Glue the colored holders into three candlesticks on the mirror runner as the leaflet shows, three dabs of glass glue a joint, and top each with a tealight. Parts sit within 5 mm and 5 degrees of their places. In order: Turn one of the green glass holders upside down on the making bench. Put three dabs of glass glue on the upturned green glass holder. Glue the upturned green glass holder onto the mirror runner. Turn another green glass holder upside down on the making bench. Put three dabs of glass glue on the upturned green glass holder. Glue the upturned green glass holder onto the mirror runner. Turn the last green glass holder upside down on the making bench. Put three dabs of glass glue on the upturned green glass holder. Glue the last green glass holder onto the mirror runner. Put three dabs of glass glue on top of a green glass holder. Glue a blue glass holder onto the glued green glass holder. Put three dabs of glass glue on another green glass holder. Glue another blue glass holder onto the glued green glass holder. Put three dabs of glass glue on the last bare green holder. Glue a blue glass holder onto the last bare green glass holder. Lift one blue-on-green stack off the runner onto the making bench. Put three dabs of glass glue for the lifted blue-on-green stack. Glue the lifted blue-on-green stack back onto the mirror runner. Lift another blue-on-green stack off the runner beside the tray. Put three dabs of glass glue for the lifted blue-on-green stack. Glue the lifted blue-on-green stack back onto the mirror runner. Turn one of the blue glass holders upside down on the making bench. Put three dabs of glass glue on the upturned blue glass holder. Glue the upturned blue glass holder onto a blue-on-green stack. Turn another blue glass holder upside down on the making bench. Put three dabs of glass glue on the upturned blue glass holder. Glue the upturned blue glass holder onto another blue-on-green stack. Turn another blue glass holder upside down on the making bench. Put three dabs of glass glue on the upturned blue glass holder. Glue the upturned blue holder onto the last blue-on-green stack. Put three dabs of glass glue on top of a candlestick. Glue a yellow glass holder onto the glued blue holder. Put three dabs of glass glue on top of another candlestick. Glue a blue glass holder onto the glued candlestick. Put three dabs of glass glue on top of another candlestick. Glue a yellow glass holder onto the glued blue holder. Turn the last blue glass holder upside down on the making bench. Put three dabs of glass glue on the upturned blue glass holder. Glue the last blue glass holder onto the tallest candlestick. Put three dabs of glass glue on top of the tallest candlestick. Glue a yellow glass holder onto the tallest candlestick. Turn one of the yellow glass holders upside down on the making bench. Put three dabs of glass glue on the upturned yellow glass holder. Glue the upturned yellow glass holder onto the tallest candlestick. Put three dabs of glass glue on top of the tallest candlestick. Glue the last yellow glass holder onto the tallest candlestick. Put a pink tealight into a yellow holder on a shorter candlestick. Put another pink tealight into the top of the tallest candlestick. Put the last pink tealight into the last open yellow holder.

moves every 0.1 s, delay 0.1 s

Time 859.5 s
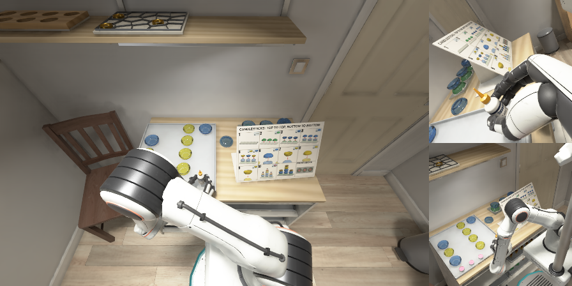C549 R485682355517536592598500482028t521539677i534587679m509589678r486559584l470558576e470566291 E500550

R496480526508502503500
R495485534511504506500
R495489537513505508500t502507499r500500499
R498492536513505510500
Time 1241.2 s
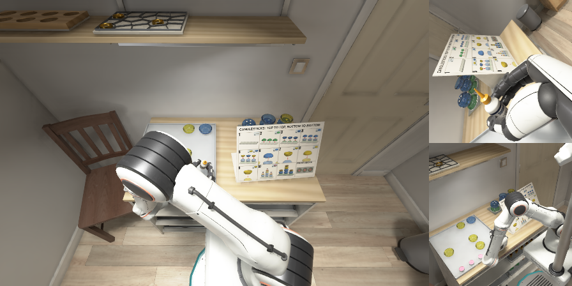C549 R488671364527513595591530470027t522538677i535585679m509589678r485560584l469558577e476562297 E500550

R498510485487492491500
R498509486488493491500
R498510487489493492500
R499512489491494493500
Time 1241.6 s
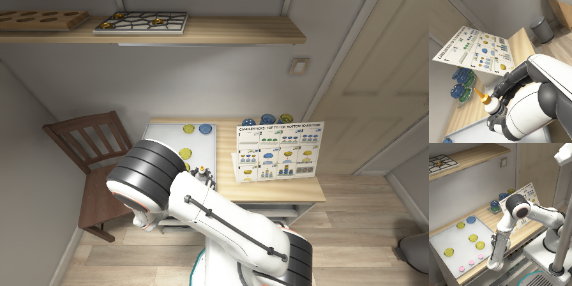C549 R486677358519527594597511477027t522538677i535585679m509589678r485560584l469558577e474562293 E500550

R500513492493496495500
R501514495495498497500
R501515499
R501516501
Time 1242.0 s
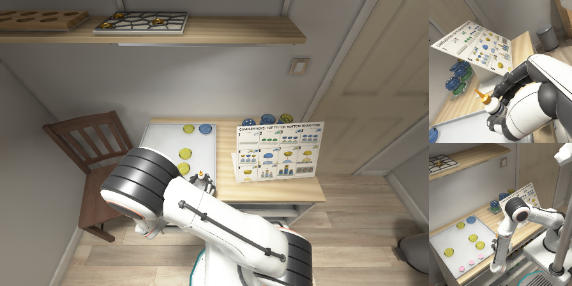C549 R486683355516535592598503482027t522538677i535585679m509589678r485560584l469558577e471565291 E500550

R501515501500500500500
R501513500
R501509500
R501505500
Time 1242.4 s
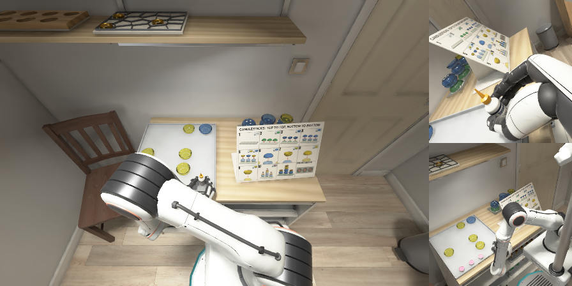C549 R486690355516534593598503482027t522538677i535585679m509589678r485560584l469558577e468571292 E500550

hold
hold
hold
hold
R501501500
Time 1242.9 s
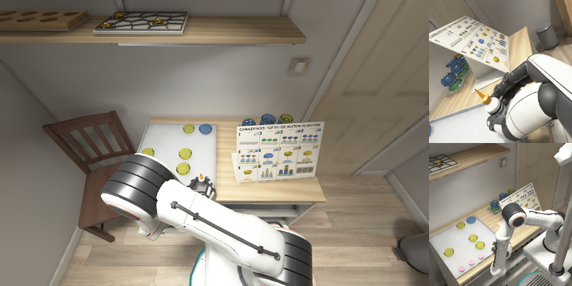C549 R486691355516535592598503482027t522538677i535585679m509589678r485560584l469558577e467572292 E500550

R501502500
R501502499499499500500
R501502499
R501502500
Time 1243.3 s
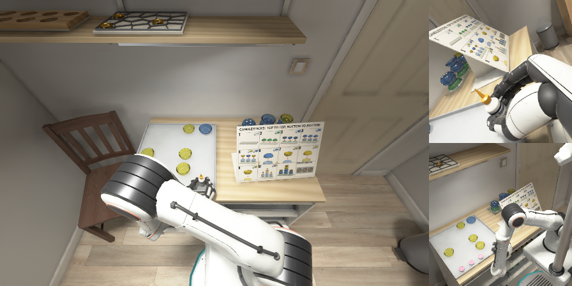C549 R486692355515536592599503483027t522538677i535585679m509589678r485560584l469558577e467572292 E500550

hold
R501499500
hold
hold
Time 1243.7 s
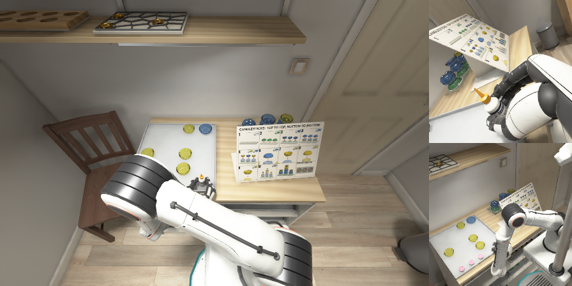C549 R486692355515536592599503483027t522538677i535586679m509589677r485560584l469558577e467572292 E500550

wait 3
Rt500504499i499496499m500499500
Rt500501500i500499500m500499500
Rt500499500i500501500m500501500
Rt500499500i500502500m500502500
Rt500498500i500502500m500503500
Rt500497500i500503500m500503500
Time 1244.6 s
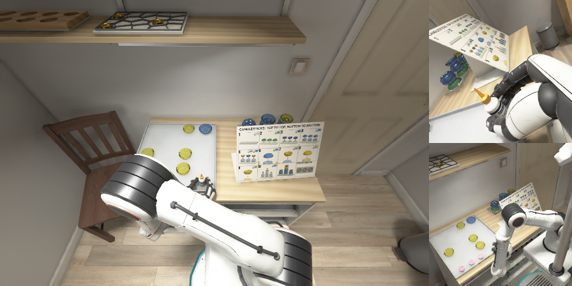C549 R486692355515536592599503483031t522536677i535588680m509590678r485560584l469558577e467572292 E500550

Rt500493500i499510499m500508500r500500503l500499502
Rt500490500i499514499m500512500l501498504
Rt499486499i499516499m500516500l501498505
Rt499491499i499513499r500500503
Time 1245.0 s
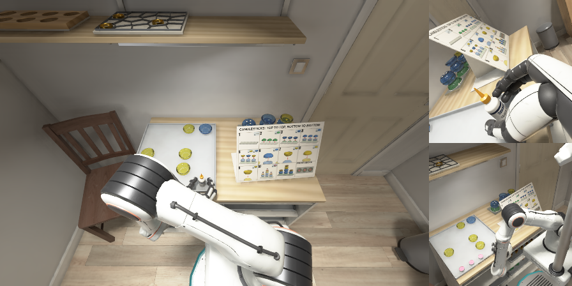C549 R486692355515536592599503483051t522528677i534600679m509601678r485560587l470556580e467572292 E500550

Rt500497500r500500503l500500503
Rt500502500i500503500r500500503l500500503
hold
Rt500501500r500499502
hold
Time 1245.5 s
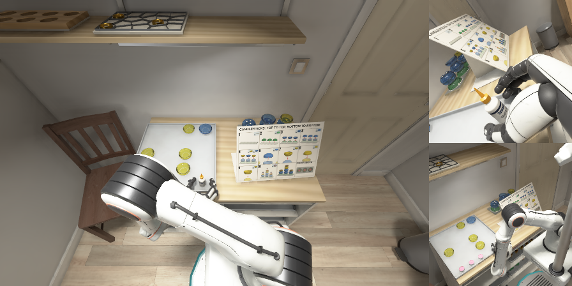C549 R486692355515536592599503483065t521523677i534610678m509610678r485559592l469555585e467572292 E500550

Rr500499501
Rr500499501
hold
Rr500499501
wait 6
R501498497t500495500i500505500m500505500
R500495493t500489500i500511500m500511500
R499491487
R498488482
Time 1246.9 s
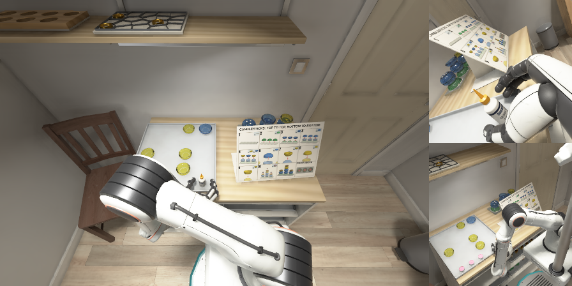C549 R486691354515536592599502483075t521518677i534615678m509615678r486557594l469555585e467572291 E500550

R498485480501501501500
R498483480502502502500
R499482485504504504500
R500482492507506507500
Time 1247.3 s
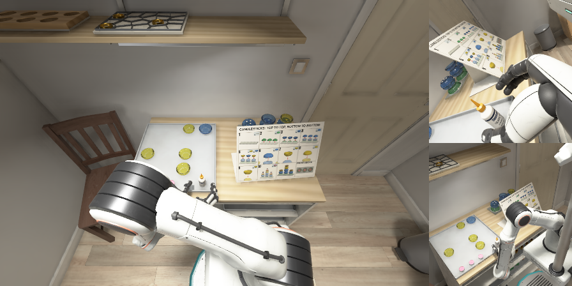C549 R485685345515535592598504482087t521512677i534620678m509621678r486557594l469555585e468566285 E500550

R502483499509507509500
R503483502511509510500
R502482503511509510500
R501481504511509511500
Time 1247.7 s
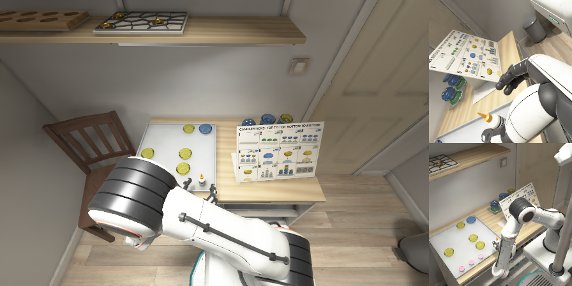C549 R485677344521525594594519473087t521512677i534620678m509621678r486557594l469555585e472561284 E500550

R502481504511509511500
R503482503512510510500
R503484502512510510500
R503485502512509510500
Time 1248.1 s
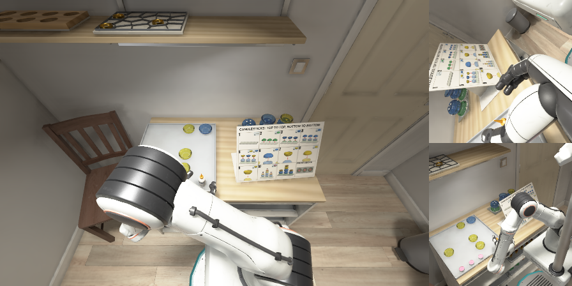C549 R486668345532514594585539466087t521512677i534620678m509621678r486557594l469555585e476557286 E500550

R504484502511509509500
R504484501511509509500
R503485501512509509500
R502485501512510509500
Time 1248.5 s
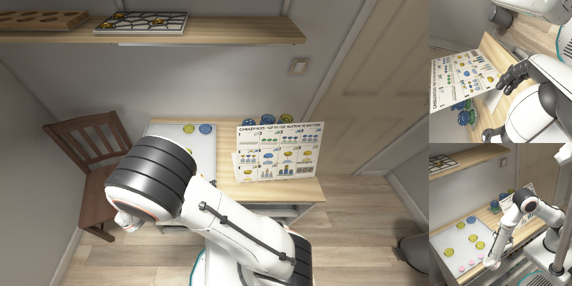C549 R488661346543503590573557462087t521512677i534620678m509621678r486557594l469555585e480553287 E500550

R502486501512510509500
R503487501512509509500
R504488500512509509500
R503489500512509508500
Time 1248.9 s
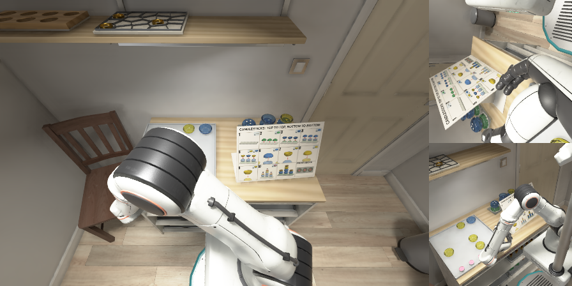C549 R489654346557494582559573465087t521512677i534620678m509621678r486557594l469555585e484550288 E500550

R503489500512509508500
R503489500513510508500
R502489500513510508500
R501490500512509508500
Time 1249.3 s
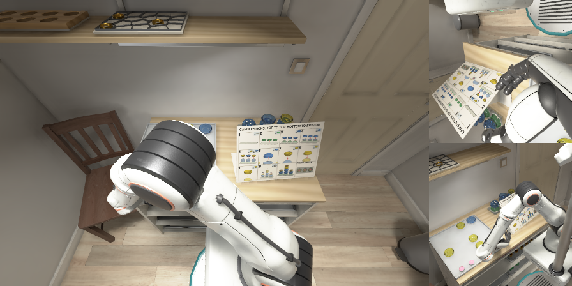C549 R491649346569488571544586472087t521512677i534620678m509621678r486557594l469555585e487548289 E500550

R501491500512509508500
R501493500513510507500
R501494500513509507500
R501494500513509507500
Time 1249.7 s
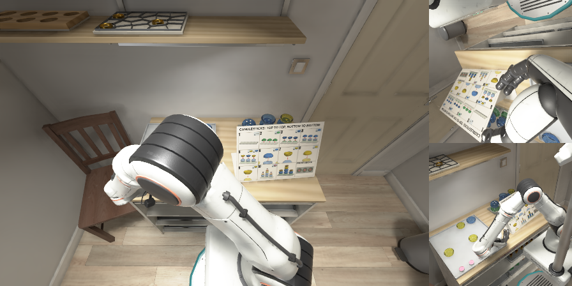C549 R492645345580484557530594484087t521512677i534620678m509621678r486557594l469555585e489547290 E500550

R501493500513509507500
R500493501513509507500
R499495501512509507500
R498496501513509506500
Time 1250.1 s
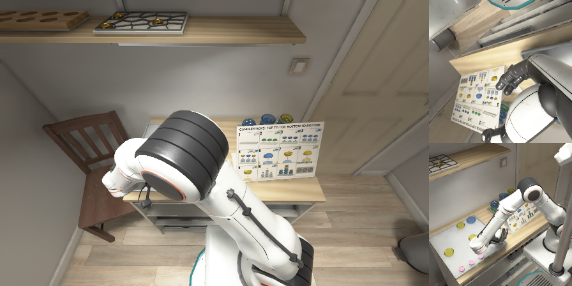C549 R492643344589484542518598500087t521512677i534620678m509621678r486557594l469555585e491545291 E500550

R498497502513510506500
R498498502513510506500
R498498502514509506500
R498498502514509506500
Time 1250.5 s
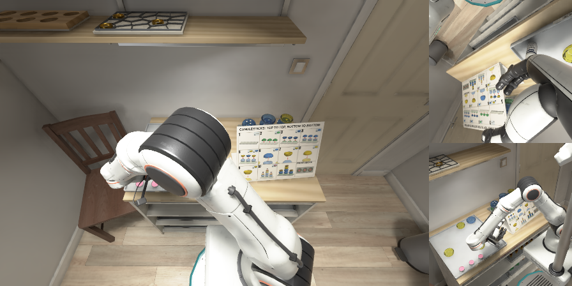C549 R491642344596486525510598517087t521512677i534620678m509621678r486557594l469555585e492546293 E500550

R498498501512508506500
R499498501509506505500
R500498500506504503500
R500499500504503501500
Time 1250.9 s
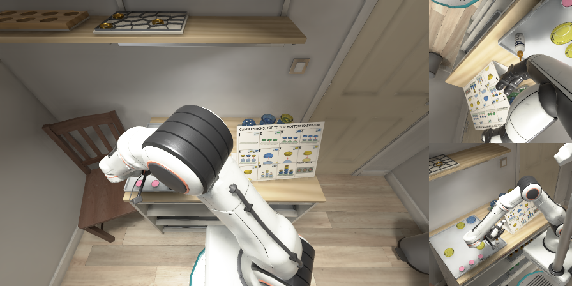C549 R490641344599491511505594534087t521512677i534620678m509621678r486557594l469555585e493545293 E500550

hold
hold
hold
R501499500502501501500
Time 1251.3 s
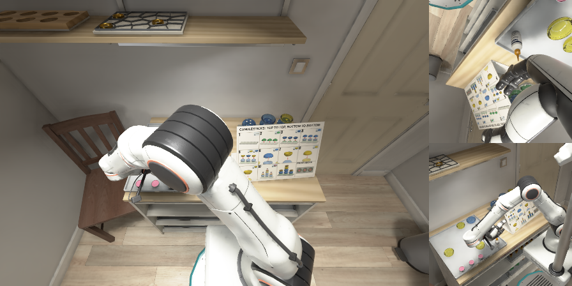C549 R490641344599492508505593538087t521512677i534620678m509621678r486557594l469555585e493546294 E500550

R500500502504502502500
R498500503507504503500
R497501503509506504500
R496501504511508505500
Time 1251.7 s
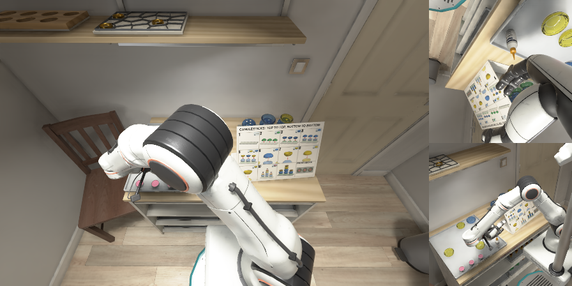C549 R489641345600495503504589545087t521512677i534620678m509621678r486557594l469555585e493546294 E500550

R495501505513509505500
R495501505514509505500
R496501505514509506500
R495501506514509506500
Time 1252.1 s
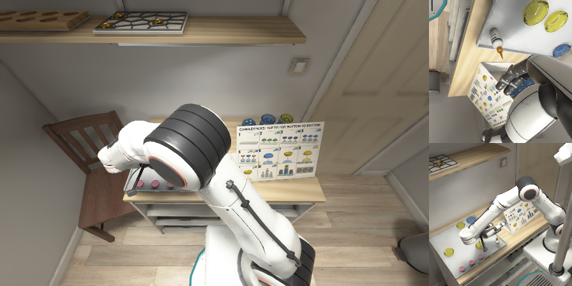C549 R487643346599503488504579561087t521512677i534620678m509621678r486557594l469555585e492547296 E500550

R495502507514508505500
R494504508514508505500
R494504508514509505500
R494505509514509505500
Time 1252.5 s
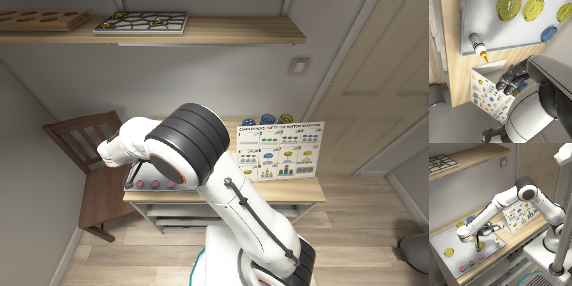C549 R483645349596515477508565576087t521512677i534620678m509621678r486557594l469555585e492548298 E500550

R495505509514508505500
R495505510514508505500
R494505510514509506500
R494506511514509506500
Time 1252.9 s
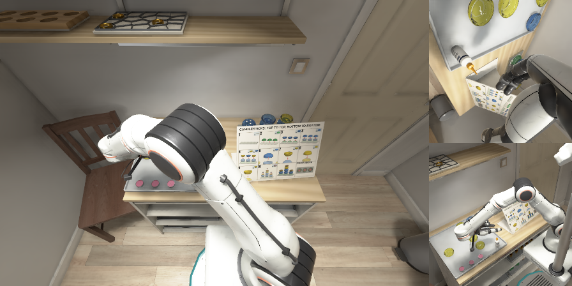C549 R480648353591528469515548586087t521512677i534620678m509621678r486557594l469555585e490550300 E500550

R495506512514508505500
R495506512514508505500
R494507512514508505500
R495507513514508505500
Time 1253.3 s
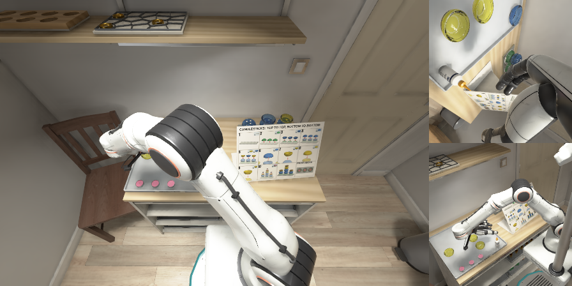C549 R477652358583543465524530592087t521512677i534620678m509621678r486557594l469555585e489552302 E500550

R495507514515508506500
R495507515514508506500
R495507516514508506500
R495507516515508506500
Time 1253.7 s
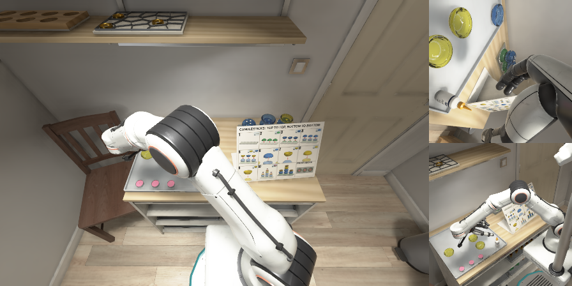C549 R474656365574557465534512593087t521512677i534620678m509621678r486557594l469555585e488554305 E500550

R495508515515507506500
R496508516514507506500
R496507518514507507500
R496508519514507508500
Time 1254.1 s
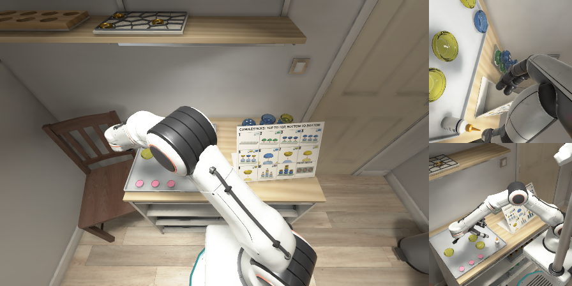C549 R471661373564571471545496589087t521512677i534620678m509621678r486557594l469555585e487557307 E500550

R496508519514507508500
R497508520514507508500
R497508520513507509500
R497509521513506510500
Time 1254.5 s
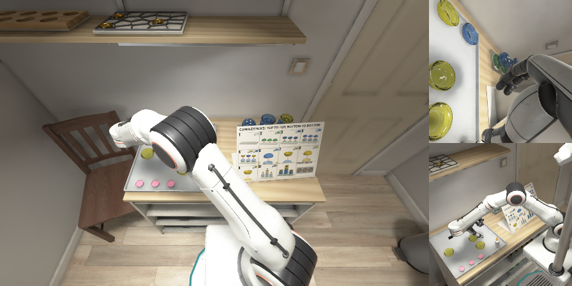C549 R468665382552583480556484581087t521512677i534620678m509621678r486557594l469555585e487559310 E500550

R497509522513505511500
R497509522512505513500
R497509521510504514500
R496506519508502516500
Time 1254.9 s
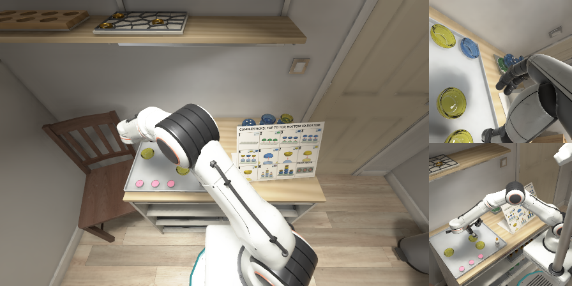C549 R465671393536593492566481573087t521512677i534620678m509621678r486557594l469555585e488560313 E500550

R494504516506501517500
R495502513504499516500
R495503509503498515500
R496505506502498513500
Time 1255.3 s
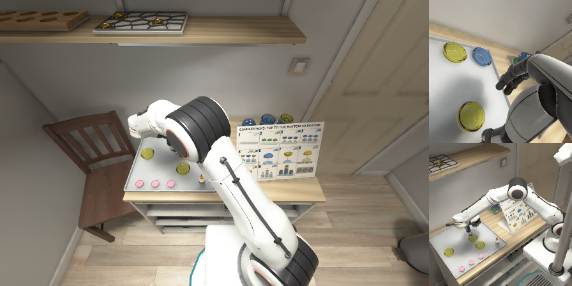C549 R461674400513599499570491571087t521512677i534620678m509621678r486557594l469555585e493556313 E500550

R497509503501499510500
R498514501501499507500
R499517500
R500517499
